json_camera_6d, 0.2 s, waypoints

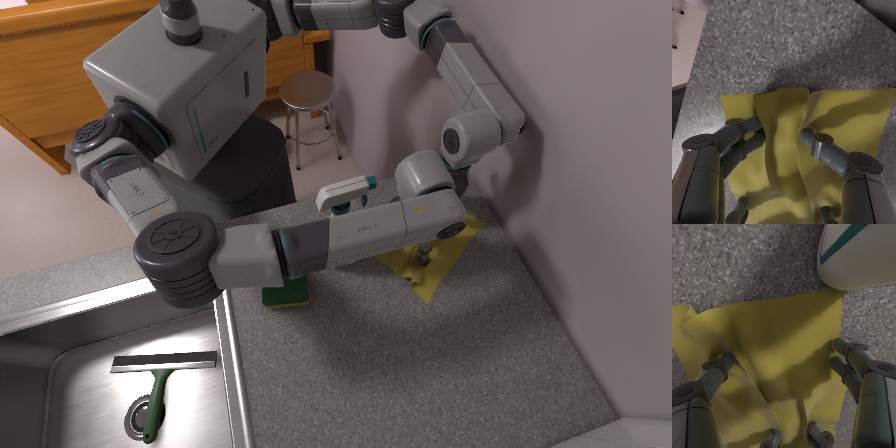R 143 36 744, 0 46 89, -69 -64 34, 106, tips 0 -64 146, 12 60 147, -12 59 147. L 232 -46 787, 0 46 89, 69 65 -34, 39, tips 0 26 144, 12 -30 146, -12 -30 146. Camera 1602, -1 -47 -88
{"right": {"position": [0.143, 0.036, 0.744], "rotation": [-0.726, 0.611, -0.315, -0.687, -0.643, 0.338], "gripper": 0.106, "thumb": [0.000, -0.064, 0.146], "index": [0.012, 0.060, 0.147], "middle": [-0.012, 0.059, 0.147]}, "left": {"position": [0.232, -0.046, 0.787], "rotation": [0.728, -0.607, 0.319, 0.686, 0.646, -0.335], "gripper": 0.039, "thumb": [0.000, 0.026, 0.144], "index": [0.012, -0.030, 0.146], "middle": [-0.012, -0.030, 0.146]}}

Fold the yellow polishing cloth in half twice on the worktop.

{"right": {"position": [0.140, 0.036, 0.747], "rotation": [-0.730, 0.606, -0.315, -0.683, -0.651, 0.331], "gripper": 0.104, "thumb": [0.000, -0.061, 0.147], "index": [0.012, 0.060, 0.148], "middle": [-0.012, 0.059, 0.147]}, "left": {"position": [0.233, -0.044, 0.790], "rotation": [0.733, -0.602, 0.318, 0.680, 0.657, -0.325], "gripper": 0.039, "thumb": [0.000, 0.027, 0.145], "index": [0.012, -0.030, 0.146], "middle": [-0.012, -0.029, 0.147]}}
